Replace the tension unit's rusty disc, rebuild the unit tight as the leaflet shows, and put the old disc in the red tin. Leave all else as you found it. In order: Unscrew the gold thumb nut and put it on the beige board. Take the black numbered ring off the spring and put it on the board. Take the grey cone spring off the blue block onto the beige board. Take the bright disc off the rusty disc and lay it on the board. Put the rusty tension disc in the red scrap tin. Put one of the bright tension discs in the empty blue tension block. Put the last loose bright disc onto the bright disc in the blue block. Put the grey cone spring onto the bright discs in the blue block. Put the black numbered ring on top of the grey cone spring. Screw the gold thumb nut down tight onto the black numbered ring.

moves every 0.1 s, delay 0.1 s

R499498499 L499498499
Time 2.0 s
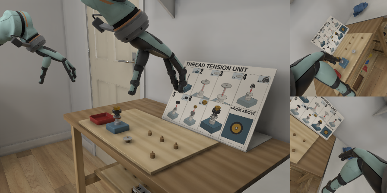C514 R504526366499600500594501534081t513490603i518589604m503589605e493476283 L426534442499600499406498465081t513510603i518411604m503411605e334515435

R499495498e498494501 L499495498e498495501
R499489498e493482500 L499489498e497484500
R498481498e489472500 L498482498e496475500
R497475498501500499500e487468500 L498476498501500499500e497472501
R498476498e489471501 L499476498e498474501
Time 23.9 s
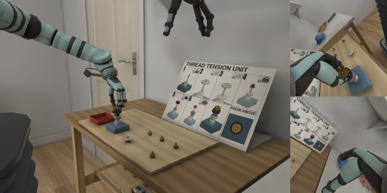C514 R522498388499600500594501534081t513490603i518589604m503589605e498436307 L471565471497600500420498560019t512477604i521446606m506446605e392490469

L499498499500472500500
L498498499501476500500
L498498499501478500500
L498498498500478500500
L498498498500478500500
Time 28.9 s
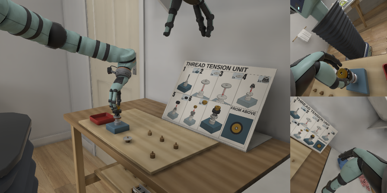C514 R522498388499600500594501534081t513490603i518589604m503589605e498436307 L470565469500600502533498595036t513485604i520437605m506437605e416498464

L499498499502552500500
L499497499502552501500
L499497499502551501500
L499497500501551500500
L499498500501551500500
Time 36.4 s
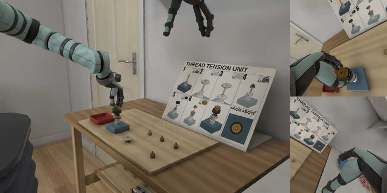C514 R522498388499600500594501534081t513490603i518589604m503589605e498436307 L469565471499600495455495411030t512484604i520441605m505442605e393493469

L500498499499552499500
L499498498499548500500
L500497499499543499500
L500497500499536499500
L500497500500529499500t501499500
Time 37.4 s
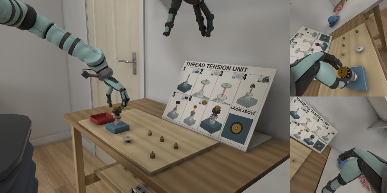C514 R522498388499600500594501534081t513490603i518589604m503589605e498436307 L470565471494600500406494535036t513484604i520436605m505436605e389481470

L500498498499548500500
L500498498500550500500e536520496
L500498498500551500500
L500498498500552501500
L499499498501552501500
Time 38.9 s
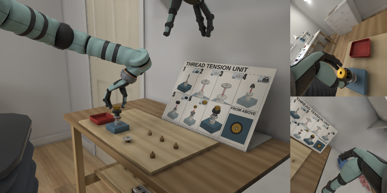C514 R522498388499600500594501534081t513490603i518589604m503589605e498436307 L469565470504600501599497485036t513484604i520436605m505436605e424499461

L500498499501551500500
L500498499500547501500
L499498499500529501500
hold
L500499498
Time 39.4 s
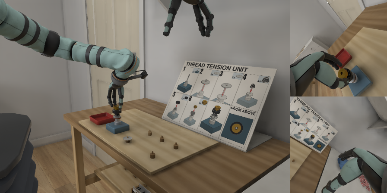C514 R522498388499600500594501534081t513490603i518589604m503589605e498436307 L469565470502600499561498421036t513484604i520436605m505436605e412505463

hold
hold
hold
Lt500496500i500505500m500504500
hold
Lt500496500i500505500m500504500
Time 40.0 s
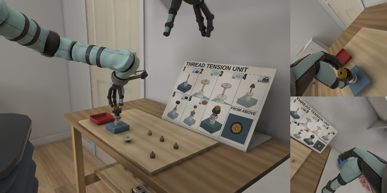C514 R522498388499600500594501534081t513490603i518589604m503589605e498436307 L469565470502600499561498421034t513484604i520437605m505437605e412505463

Lt500496500i500505500m501504500
Li500505500m501504500
Lt500496500i500505500m500504500
Lt500501500i500505500m500505500
Li500503500m500505500
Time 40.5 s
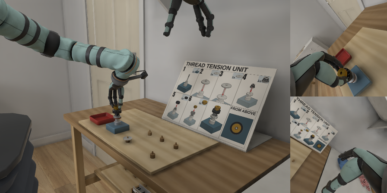C514 R522498388499600500594501534081t513490603i518589604m503589605e498436307 L469565470502600499561498421022t513479604i520445605m506443605e412505462

L499498499500491499500t500496499i499502499m500501499
L499498498500474499500t500489498i499503499m500502499
L500498498500463500500t501484496i499505498m499504498
L500498498500459500500
L499497498500456500500i499508498m500506498
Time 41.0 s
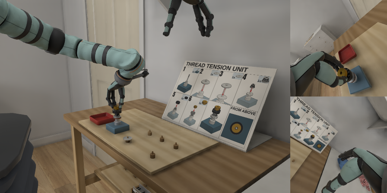C514 R522498388499600500594501534081t513490603i518589604m503589605e498436307 L469565470503600500584497446020t512478604i520446605m505445605e418502462

L499497498500453500500m500506498
L499498498500451500500
L499497498500450500500
L499497498500449499500
L499498498500448499500
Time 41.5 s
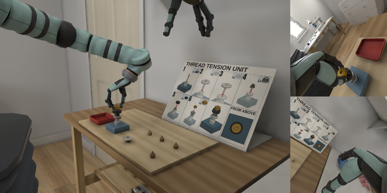C514 R522498388499600500594501534081t513490603i518589604m503589605e498436307 L469565469502600502594497535019t512477604i521447606m505445605e426497460

L499498498499449499500
L500498498499450499500
L500498498500451500500
L500498498500451500500
L500498499500450499500
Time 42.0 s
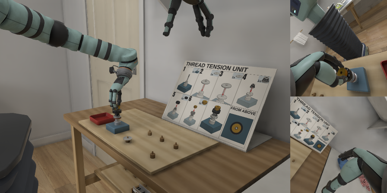C514 R522498388499600500594501534081t513490603i518589604m503589605e498436307 L470565469499600503522497598019t513477604i521447606m505446605e416496465

L500497499500449499500t502486496
L500498499500450499500
L500498499500451499500
L500498499500455500500
L500498499500462500500
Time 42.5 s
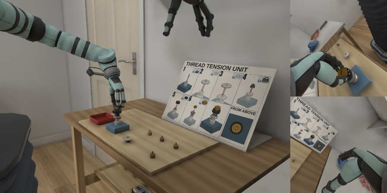C514 R522498388499600500594501534081t513490603i518589604m503589605e498436307 L471565470496600502431496573019t513477604i521447606m505446605e394491469

L500498499500469499500
L500498499500474499500
L500498499500476500500
L500498499500477500500
L499498499500478500500
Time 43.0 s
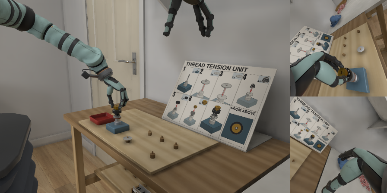C514 R522498388499600500594501534081t513490603i518589604m503589605e498436307 L471565471496600499402496521019t513478604i521447606m505446605e388481470

L499498499500478500500
L500498499500477500500
L500498499501477500500
L499498500501477499500
L500498500500476499500
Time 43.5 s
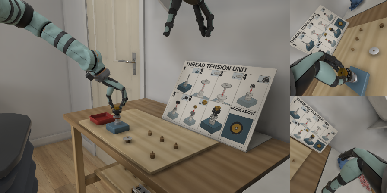C514 R522498388499600500594501534081t513490603i518589604m503589605e498436307 L470565471496600498403496478019t513477604i521447606m505446605e387480470

L500498499500474500500t503486497i498509497m500504499
L500498500500470500500
L499499500500464500500
L499499499500459500500
L499499499500456500500
